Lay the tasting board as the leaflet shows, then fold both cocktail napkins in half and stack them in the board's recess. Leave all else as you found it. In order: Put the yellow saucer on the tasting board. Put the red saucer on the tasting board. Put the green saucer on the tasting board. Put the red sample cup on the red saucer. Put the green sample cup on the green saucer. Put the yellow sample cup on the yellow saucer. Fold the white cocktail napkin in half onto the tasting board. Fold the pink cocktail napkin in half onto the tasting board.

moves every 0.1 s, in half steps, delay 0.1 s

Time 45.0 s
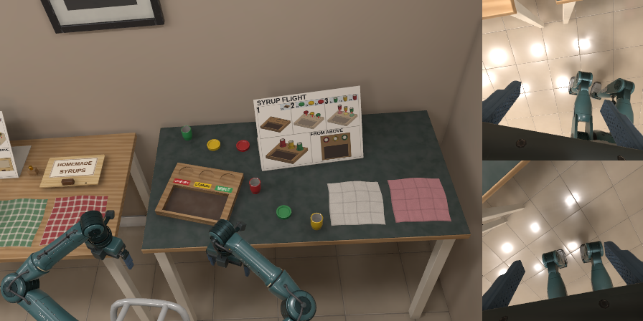C549 R461851440499600500593501463110e512824393 L369833441500600500593500463110e309813412

hold
B503500500
B509500500
B519500500
B529499500
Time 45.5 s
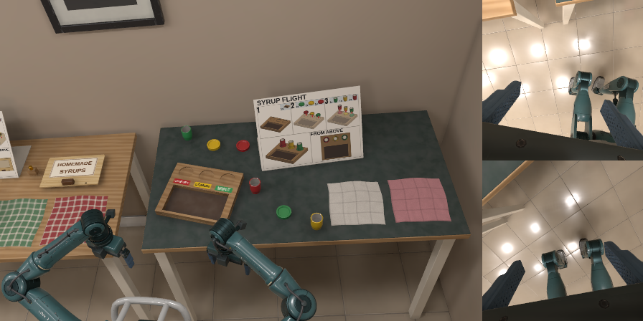C549 R461851442499600500593501463110e512824394 L370833443501600501593500463110e309813413

B539499500
B547499500
B554499499
B560499499
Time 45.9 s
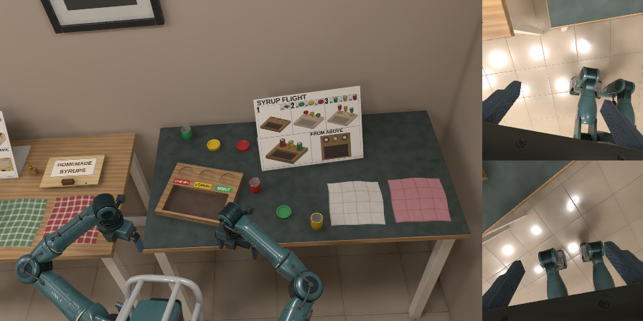C549 R468851457499600500593501463110e518824408 L376833458501600501593500463110e315813426

B565499500
B569499500
B571499500
B573498499
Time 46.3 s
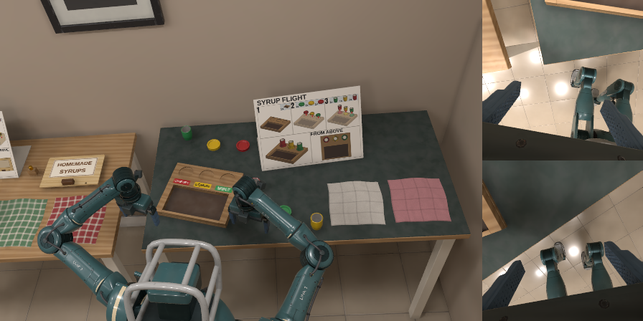C549 R478851482499600500593501463110e528824432 L387833483501600501593500463110e325813451

B572498499
B570499499
B566499500
B562499500
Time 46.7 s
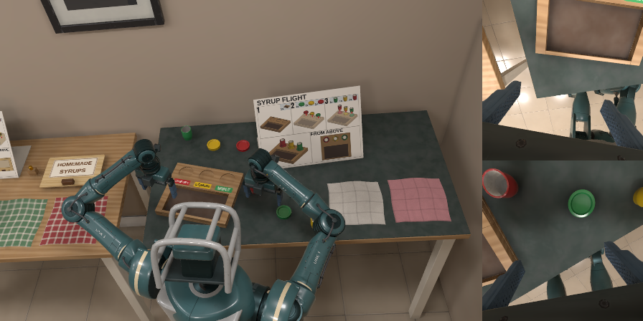C549 R490851510499600500593501462110e540824459 L399833511500600500593500463110e337813479

B557499500
B550499500
B543499500
B534499500
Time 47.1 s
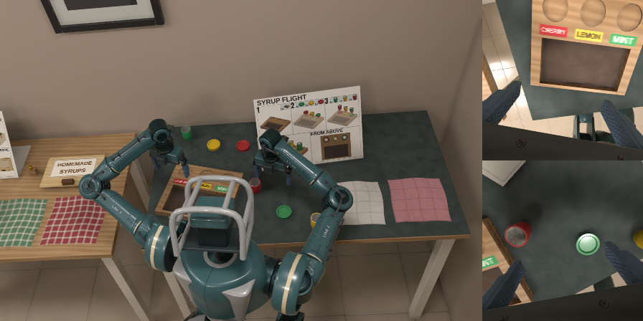C549 R499851531499600500593501462110e549824482 L408833532500600500593500463110e346812501

B524500499
B514500500
hold
hold
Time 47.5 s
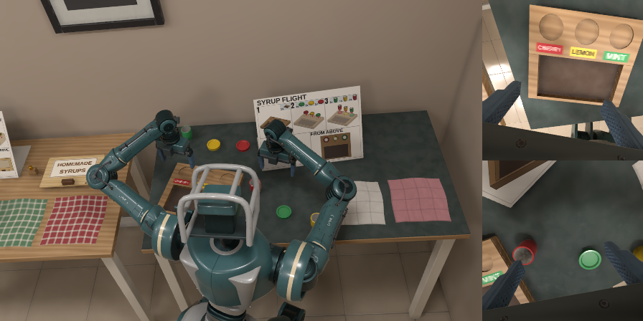C549 R503851539499600500593501462110e554825492 L411833541500600500593500463110e351812511

hold
hold
hold
L505506514
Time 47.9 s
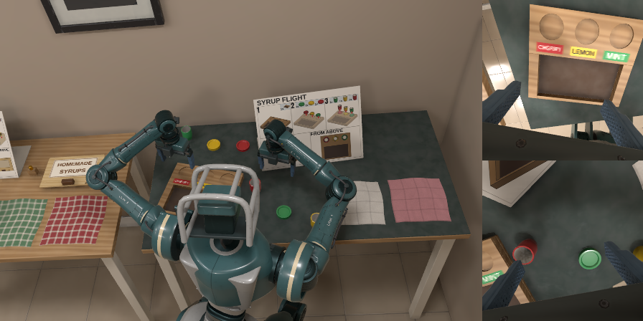C549 R503851539499600500593501462110e554824492 L411833540500600500593500463110e351812511

L511512529500500500495
L518522549
L521528564500500500492
L525532571
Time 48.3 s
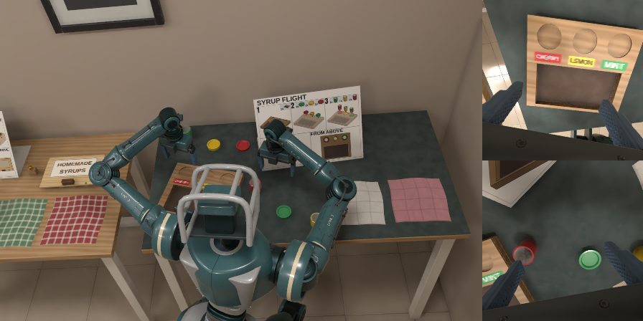C549 R503851539499600500593501462110e554824492 L414836547500600500593500463102e353812514

L526532573500500500497
L526532573e534488530
L525532571502500499497
L523532570
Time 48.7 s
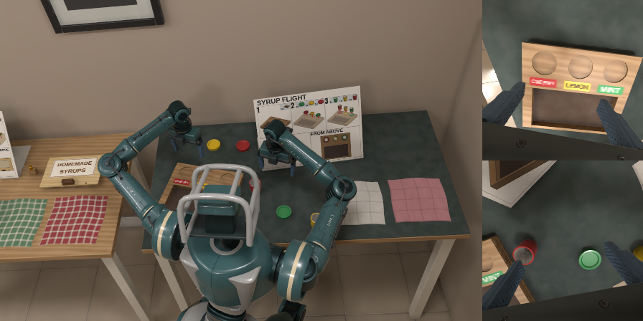C549 R503851539499600500593501462110e554824492 L419843562500600500593500463096e360810520

L524532567502500499496
L522532568
L522532568501500502497
L522534568e547498530
